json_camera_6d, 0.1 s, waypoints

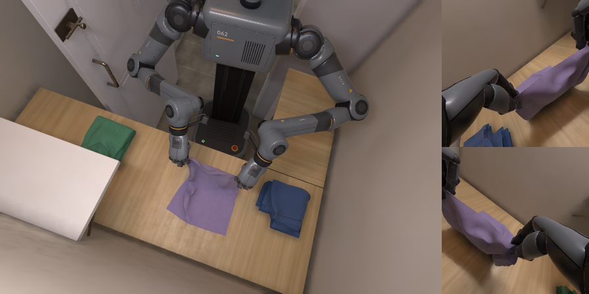R -133 46 916, 6 38 92, -19 91 -36, 0, tips 14 46 123, 24 53 125, 6 53 126, -13 47 121. L 70 120 907, -22 29 93, 46 -81 36, 0, tips 17 -42 124, 24 -52 125, 6 -49 124, -13 -48 121. Base. Camera 1887, 8 -33 -94
{"right": {"position": [-0.133, 0.046, 0.916], "rotation": [0.981, 0.152, -0.121, -0.186, 0.913, -0.363], "gripper": 0.000, "thumb": [0.014, 0.046, 0.123], "index": [0.024, 0.053, 0.125], "middle": [0.006, 0.053, 0.126], "ring": [-0.013, 0.047, 0.121]}, "left": {"position": [0.070, 0.120, 0.907], "rotation": [-0.863, -0.503, -0.044, 0.456, -0.815, 0.358], "gripper": 0.000, "thumb": [0.017, -0.042, 0.124], "index": [0.024, -0.052, 0.125], "middle": [0.006, -0.049, 0.124], "ring": [-0.013, -0.048, 0.121]}, "base": [0.000, 0.000, 0.000]}

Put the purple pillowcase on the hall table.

{"right": {"position": [-0.130, 0.041, 0.928], "rotation": [0.981, 0.153, -0.119, -0.187, 0.910, -0.369], "gripper": 0.000, "thumb": [0.021, 0.070, 0.111], "index": [0.022, 0.035, 0.117], "middle": [0.006, 0.042, 0.121], "ring": [-0.012, 0.047, 0.121]}, "left": {"position": [0.072, 0.114, 0.919], "rotation": [-0.862, -0.505, -0.041, 0.453, -0.804, 0.384], "gripper": 0.000, "thumb": [0.020, -0.070, 0.111], "index": [0.023, -0.034, 0.117], "middle": [0.006, -0.041, 0.120], "ring": [-0.012, -0.048, 0.121]}, "base": [0.000, 0.000, 0.000]}
